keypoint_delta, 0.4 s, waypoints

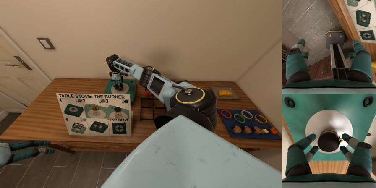R -181 554 564, 0 100 0, -5 0 -100, 62, tips 19 -39 131, 19 39 131, -19 39 131, -19 -39 131. L -349 354 13, 0 100 0, 62 0 79, 112, tips 19 66 131, 19 -66 131, -19 -66 131, -19 66 131. Base. Head -52 50. Camera 672, 0 77 64, 100 0 0

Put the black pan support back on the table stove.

R504466499500501505500501496t500499500i500501500m500501500r500500500 L500500500500500500500500500 B500500500
